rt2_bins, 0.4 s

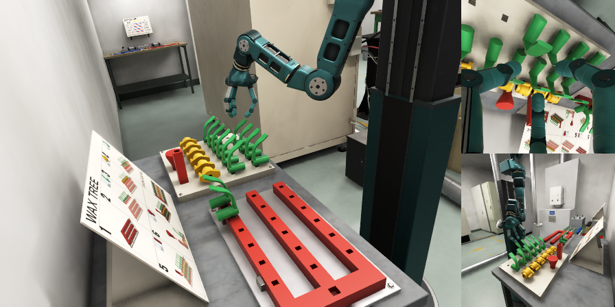R 346 -297 1013, 24 16 -96, -3 99 16, 48, tips 0 -32 153, 28 16 152, -28 16 153. Base. Camera 688 685 1369, -26 -86 -44, -93 34 -13

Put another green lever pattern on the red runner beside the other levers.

0 128 127 123 128 128 128 172 128 128 128 128 128 128 128 128 128 128 128 128
